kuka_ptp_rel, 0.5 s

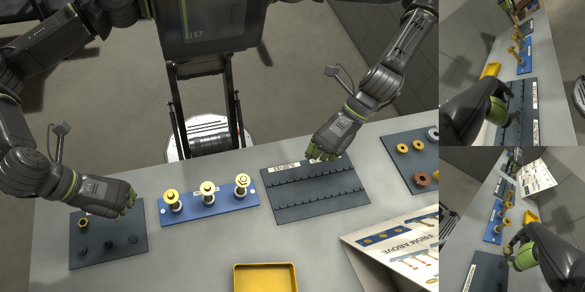R joints 64 67 -57 96 108 -75 -49, 460 -294 159, 0 0 -100, 29 96 0, 10, tips 15 29 124, 15 64 126, 7 45 64, -10 43 57, -22 42 52. L joints 98 68 -108 118 97 -44 -15, 420 203 124, 0 0 -100, -50 87 0, 19, tips 15 -23 124, 15 -71 125, 6 -43 74, -10 -40 65, -21 -39 60. Torso joints 441. Base. Camera 693 -129 786, -46 12 -88, 23 97 1

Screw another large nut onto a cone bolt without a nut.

R: PTP_REL {A1 6.08, A2 -13.63, A3 -1.92, A4 1.56, A5 -1.30, A6 -5.35, A7 3.14}
R: GRIP(0.0)
L: PTP_REL {A1 0.01, A2 0.05, A3 -0.01, A4 0.07, A5 -0.05, A6 0.01, A7 0.04}
L: GRIP(18.9)
